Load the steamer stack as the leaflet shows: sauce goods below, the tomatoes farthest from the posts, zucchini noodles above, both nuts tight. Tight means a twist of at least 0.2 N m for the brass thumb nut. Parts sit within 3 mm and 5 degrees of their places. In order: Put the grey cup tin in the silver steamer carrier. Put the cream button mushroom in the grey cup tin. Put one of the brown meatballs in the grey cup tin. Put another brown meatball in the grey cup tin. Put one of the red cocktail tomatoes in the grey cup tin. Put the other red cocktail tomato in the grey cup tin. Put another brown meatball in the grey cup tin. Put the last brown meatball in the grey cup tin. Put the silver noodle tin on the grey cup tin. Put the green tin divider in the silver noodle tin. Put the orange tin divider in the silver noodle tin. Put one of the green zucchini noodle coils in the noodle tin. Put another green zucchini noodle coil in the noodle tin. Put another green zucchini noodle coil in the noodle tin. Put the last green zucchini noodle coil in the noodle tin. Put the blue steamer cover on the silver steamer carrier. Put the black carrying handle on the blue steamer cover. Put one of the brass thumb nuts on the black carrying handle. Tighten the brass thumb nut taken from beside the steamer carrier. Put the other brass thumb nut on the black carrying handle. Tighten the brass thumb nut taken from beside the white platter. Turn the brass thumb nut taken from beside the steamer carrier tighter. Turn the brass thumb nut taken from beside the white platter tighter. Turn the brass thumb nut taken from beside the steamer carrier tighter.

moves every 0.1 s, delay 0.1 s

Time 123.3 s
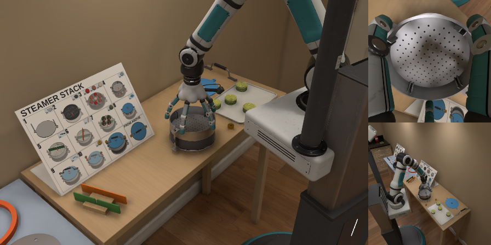C537 R505703527500600500415500448158t500406644i590470644m555576644r444575645l412471645e565561502

R502483500t500492494i508498494m505507494r495508494l491497494
R501486500t500491493i509497493m506508493r495508493l490497493
R501491500t500491494i508498493m506508493r495508493l490497493
Rt500494496i506498495l493498495
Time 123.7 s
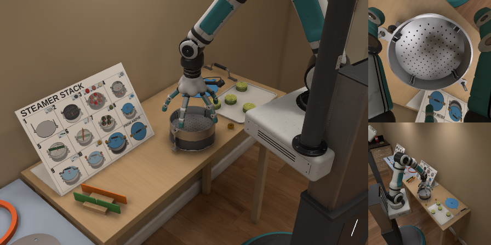C537 R505698527500600500415500448158t500395637i599468637m561585637r439584638l401467638e569559501

hold
R501500500
Rt500490493i497501503m498498503r502498503l503501503
Rt500489492i491503505m495493505r505492505l509503505
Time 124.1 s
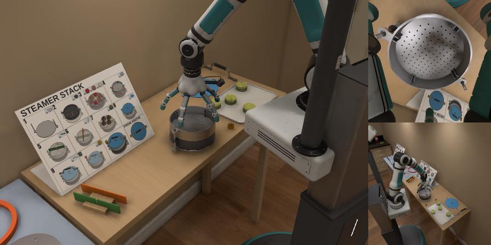C537 R505698527500600500415500448158t500390634i602467635m563587635r437587635l398466635e569559501

Rl509503505
Ri491503505m495492505r505492505l509503505
Ri491503504m494492504r506492504l509503504
Ri491503504m494492504r506492504l509503504
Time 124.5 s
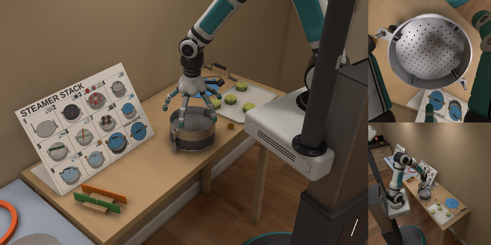C537 R505698527500600500415500448158t500381627i591470641m557579641r443578641l408470641e569559501

Ri491503504m494492504r506492504l509503504
Ri491503503m494492503r506492503l509503503
Ri491503503m494492503r506492503l509504503
Ri491503503m494492503r506492503l509504503
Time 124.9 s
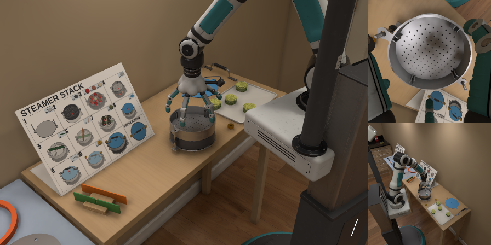C537 R505698527500600500415500448158t500381627i581474645m550569645r450568645l419473645e569559501

Ri491503502m494492502r506492502l509503502
Ri490503502m494492502r506492502l510503502
Ri490503502m494492502r506492502l510503502
R500499498i492503501m494492501r506492501l509503501
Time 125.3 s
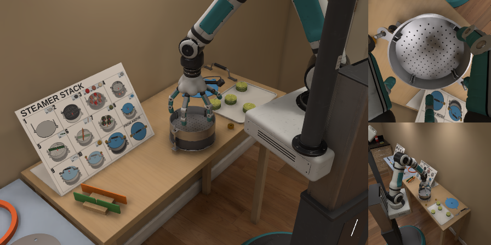C537 R505698527500600500415500448158t500381627i570477648m543560648r457559648l430477648e569559501

R495498492500501500500i493502501m494492501r506492501l508503501
R489496485500503500500i493502502m494492501r506492501l508502502
R482495476500506500500m494492500r506492500l506502501
R476495468499508500500i494502501m494492500r506492500l506502501
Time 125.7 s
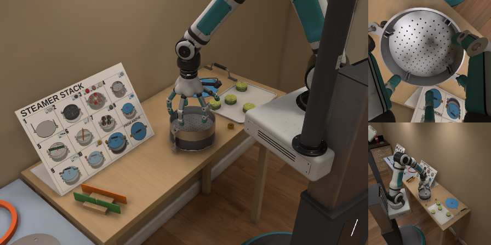C537 R500697520500600500412500452146t500381627i562480650m536550649r464549649l439480650e567560498

R472494462499510500500i493503501m494492500r506492500l507502501
R468494458500512501500i493503501m495494500r505494500l507502501
R468495457500513501500i494502501m496494500r505494500l506502501
R467496457500513501500i494502501m496494500r504494500l507502501
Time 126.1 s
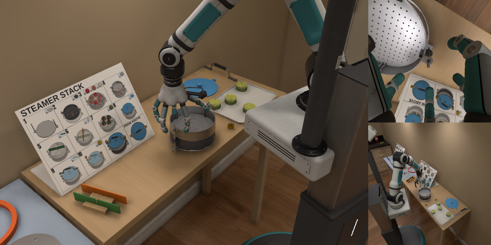C537 R486695502500600501405500468132t500381627i555482651m530542649r470541649l446482651e560562492

R467497457499514500500i493502500m496495500r504494500l507502500
R467497457499514500500i493502500m496495500r504494500l507502500
R468498458499514501500i493502500m496495500r504495500l507503500
R468499458499514501500i494502500m497495500r504495499l506502500
